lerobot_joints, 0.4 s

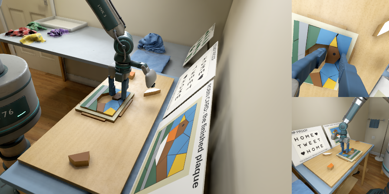R joints -40 43 104 0 32 115, 450 349 55, 0 0 -100, 97 25 0, 40. Torso joints 255. Camera 887 -199 554, -41 71 -58, 83 55 9
{"j1.pos": -39.8, "j2.pos": 43.3, "j3.pos": 104.0, "j4.pos": 0.0, "j5.pos": 32.5, "j6.pos": 115.4, "grip.pos": 45, "t1.pos": 255.0}

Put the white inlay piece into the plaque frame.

{"j1.pos": -39.8, "j2.pos": 42.7, "j3.pos": 103.8, "j4.pos": -0.1, "j5.pos": 33.4, "j6.pos": 115.5, "grip.pos": 45, "t1.pos": 255.0}
